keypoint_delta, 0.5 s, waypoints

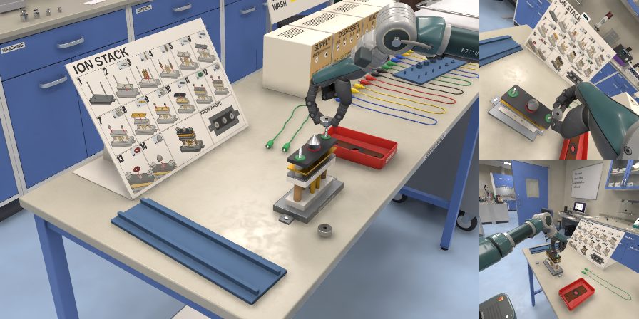R 174 469 976, -1 100 0, -85 -1 53, 18, tips 15 30 124, 23 64 125, 6 63 125, -10 43 56, -22 41 51. Base. Camera 636, 0 50 87, 100 0 0

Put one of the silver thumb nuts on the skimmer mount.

R501509498488499508513500493t500516496i499491497m500494498r500499500l501499501 B500500500
